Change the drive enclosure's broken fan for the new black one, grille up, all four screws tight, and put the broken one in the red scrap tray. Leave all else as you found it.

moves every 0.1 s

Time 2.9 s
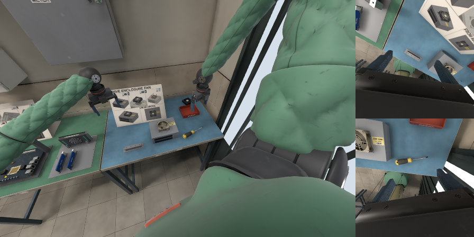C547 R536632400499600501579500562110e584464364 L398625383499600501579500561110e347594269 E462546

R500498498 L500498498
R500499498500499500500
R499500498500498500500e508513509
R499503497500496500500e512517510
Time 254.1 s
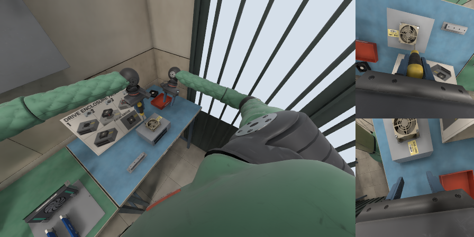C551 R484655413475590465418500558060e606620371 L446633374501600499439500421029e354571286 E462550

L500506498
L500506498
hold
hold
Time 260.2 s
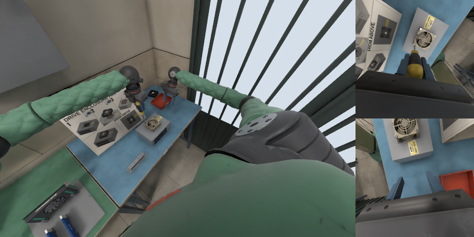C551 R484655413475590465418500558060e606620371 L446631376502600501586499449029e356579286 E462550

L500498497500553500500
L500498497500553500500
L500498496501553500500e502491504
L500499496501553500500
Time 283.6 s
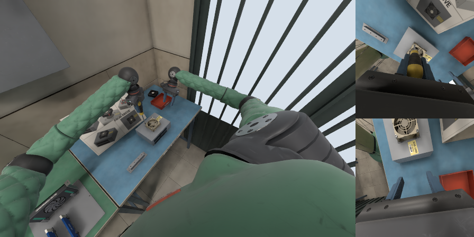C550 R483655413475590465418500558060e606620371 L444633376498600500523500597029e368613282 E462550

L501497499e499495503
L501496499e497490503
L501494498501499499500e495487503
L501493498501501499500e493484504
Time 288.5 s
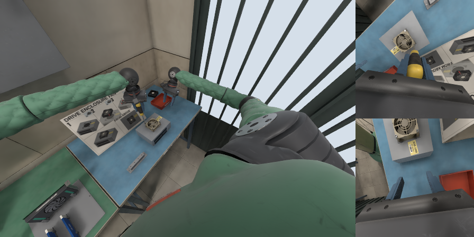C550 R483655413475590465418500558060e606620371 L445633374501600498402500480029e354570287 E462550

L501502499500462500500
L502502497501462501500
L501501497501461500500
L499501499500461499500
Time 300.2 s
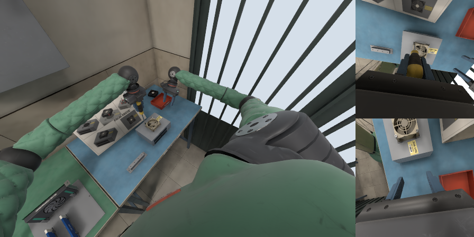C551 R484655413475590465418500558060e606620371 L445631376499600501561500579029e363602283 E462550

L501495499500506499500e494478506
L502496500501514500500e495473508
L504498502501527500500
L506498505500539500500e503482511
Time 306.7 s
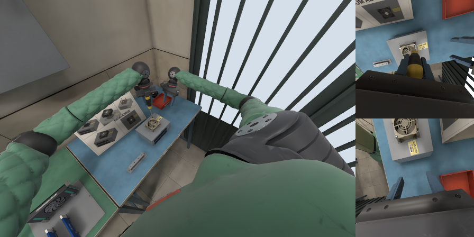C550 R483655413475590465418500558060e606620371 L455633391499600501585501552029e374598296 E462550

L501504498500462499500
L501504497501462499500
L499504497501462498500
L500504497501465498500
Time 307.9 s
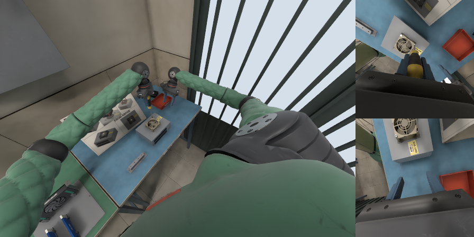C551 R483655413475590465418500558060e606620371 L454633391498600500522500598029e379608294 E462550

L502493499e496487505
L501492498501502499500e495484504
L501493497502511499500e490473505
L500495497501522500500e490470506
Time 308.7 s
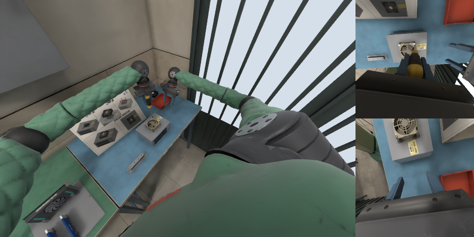C551 R483656413475590465418500558060e606620371 L455632391500600502586499552029e372592296 E462550

L502498499500553500500
L501498498500553500500e500487506
L501497497501552500500
L501498497501552500500
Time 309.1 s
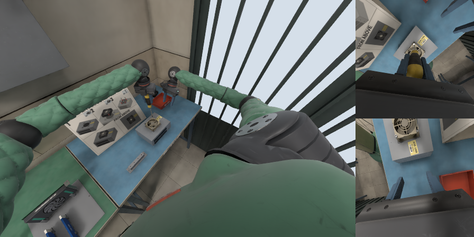C551 R483654413475590465419500558060e606620371 L456631390501600501597499477029e370584297 E462550

L501498498500553500500e503487505
L501498497500553500500
L501497498500554500500
L501499497500552500500
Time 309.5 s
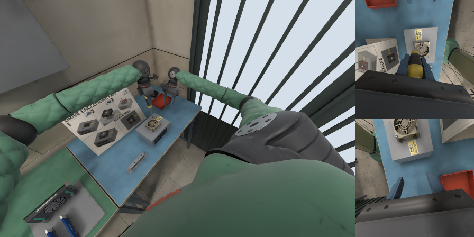C551 R483655413475590465418500558060e606620371 L457632390502600500552499414029e369580298 E462550

L500498496501552500500e502490504
L499499496501553500500
L499498497501553500500
L500498498500553500500
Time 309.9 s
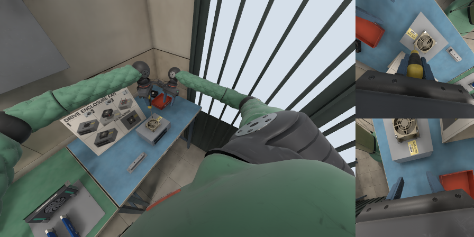C551 R483656413475590465418500558060e606620370 L457632389502600500476500403029e368576298 E462550

L499498498500552500500e503492504
L499498498500553500500
L498497497501553500500
L498498496501553500500
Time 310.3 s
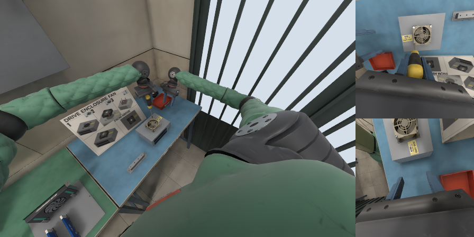C551 R483656413475590465418500558060e606620370 L456632388501600499415500448029e367572298 E462550

L498498498500553500500e503494504
L499498499500551500500
L500498500500541500500
L500498499500530500500
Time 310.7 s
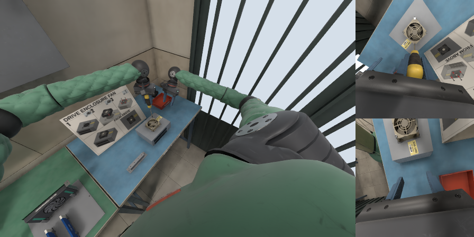C551 R483655413475590465418500558060e606620371 L455631389500600498401500512029e367568298 E462550

L500498499500517500500
L498498497501506499500
hold
L499499498500500500500
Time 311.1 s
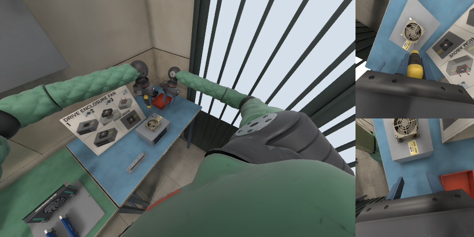C551 R483655413475590465418500558060e606620371 L455631388500600499402501522029e366568297 E462550

hold
hold
L501500498
L501502498
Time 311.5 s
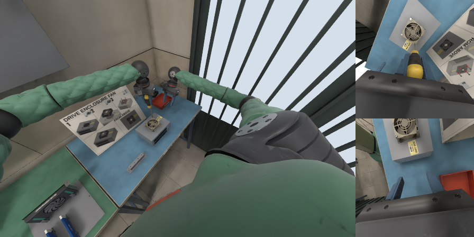C551 R483655413475590465418500558060e606620371 L455632389500600499402500522029e366568298 E462550

L500504498
L499504498
L499505498
L499504498
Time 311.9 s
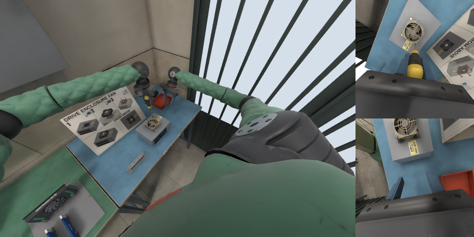C550 R483655413475590465418500558060e606620371 L455632389500600499402500522029e366569298 E462550

L500503499
L499503500499498500500
L499502498500490500500
L500502496501480500500
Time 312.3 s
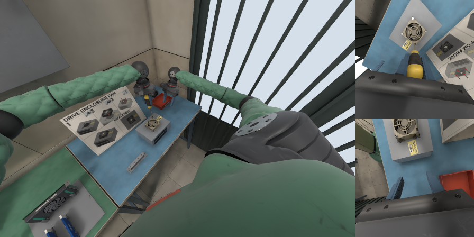C551 R483655413475590465418500558060e606620371 L455632389501600499401501512029e366570298 E462550

L501502498500471501500
L500502499499465500500
L501501499499462500500
L501501497500462500500
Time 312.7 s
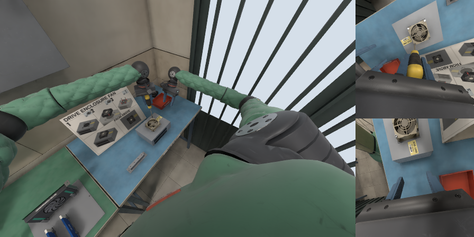C551 R483655413475590465418500558060e606620371 L456632389501600499407500463029e367572298 E462550

L501501497500462500500
L500502497500462499500
L500502498499462499500
L501501498499462499500
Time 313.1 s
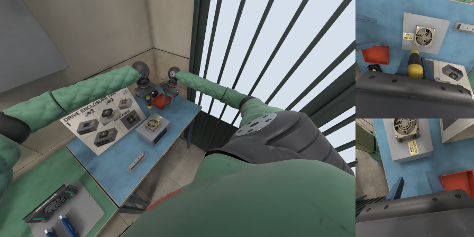C551 R483655413475590465418500558060e606620371 L456632389501600500441501419029e367576297 E462550

L501501499498462499500
L501502499498461499500
L501501500499461500500
L501500499500462500500
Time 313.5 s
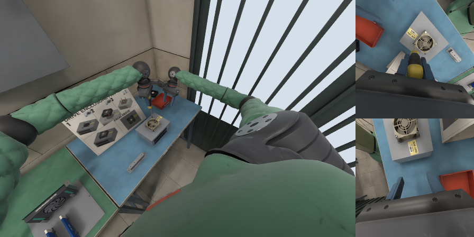C551 R483655413475590465418500558060e606620371 L457633389501600499494499400029e369580298 E462550

L500500497501463499500
L500501497501463499500
L500501499500462499500
L500501500499461499500
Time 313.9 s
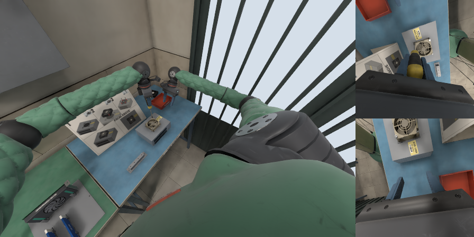C551 R483655413475590465418500558060e606620371 L457633390501600501547500411029e370585297 E462550

L500501500499461499500
L500502500499462499500
L500502498500463499500
L500501498500462499500
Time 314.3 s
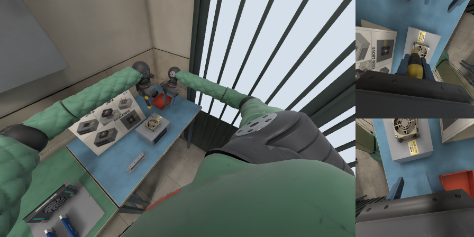C551 R483655413475590465418500558060e606620371 L456633390501600501586500449029e371590297 E462550

L500501498500462499500
L501501498500462499500
L501501498500462499500
L499501499499462498500
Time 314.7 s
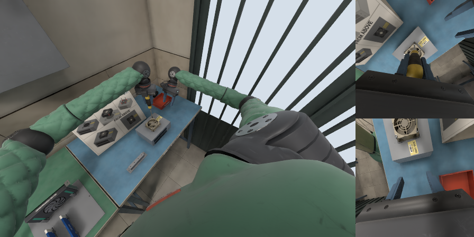C551 R483655413475590465418500558060e606620371 L456633391499600502600501503029e373595296 E462550

L500501498500462498500
L501501498500462499500
L499501498500462498500
L500501498500463498500
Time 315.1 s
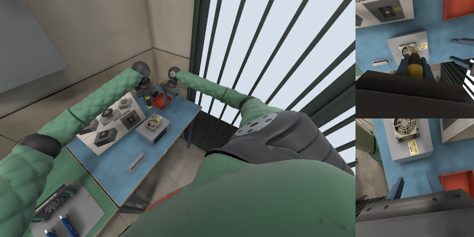C551 R483655413475590465418500558060e606620371 L455633391499600501583500555029e376601295 E462550

L499501498500462498500
L501501498500462499500
L500501497501462498500
L501501497501467499500
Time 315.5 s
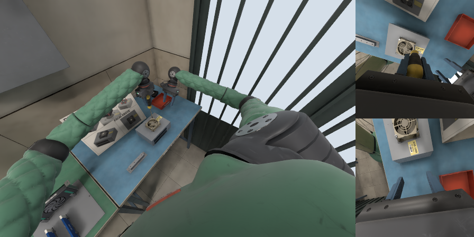C551 R483655413475590465418500558060e606620371 L454633390498600501542500591029e379608294 E462550

L500501499500472498500
L500501499500483498500
L501501498501493498500
hold
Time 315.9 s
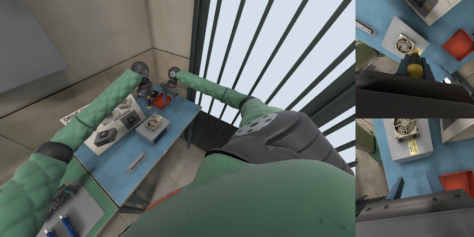C551 R483655413475590465418500558060e606620371 L454633390498600500522500598029e381612293 E462550

L501501498
L500498499500500500500
L502497499e501495504
L502495498501500499500e498491504
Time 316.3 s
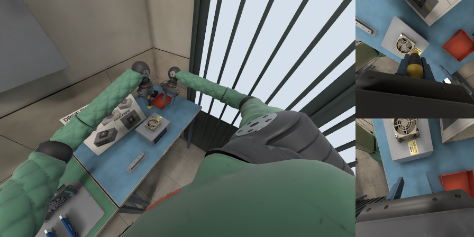C551 R483655413475590465418500558060e606620371 L455633390497600500522501598029e381611294 E462550

L501494498501501498500e496489503
L500493498e495487503
L500495499500509499500e491476506
L501496499500520500500e485461509
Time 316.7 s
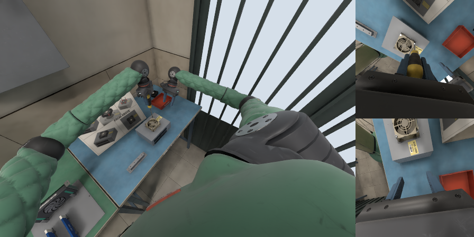C551 R483655413475590465418500558060e606620371 L455631390499600501531500595029e377605294 E462550

L500497499501532500500e485456509
L498498499501542499500
L500497499500548499500e498479506
L502498499500551500500
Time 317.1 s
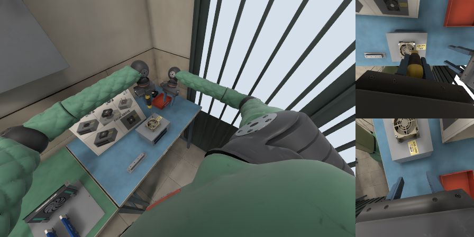C551 R483655413475590465418500558060e606620371 L455632391500600501582499558029e371591296 E462550

L501497500500552500500
L501498499500552500500
L501498497501553500500e501486506
L501498497501552500500
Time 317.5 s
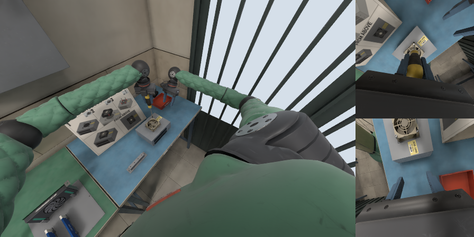C551 R483655413475590465418500558060e606620371 L456631390501600501599499484029e370584297 E462550

L501498498500552500500
L501498497500553500500
L500498496501553500500e502489505
L500498496501553500500
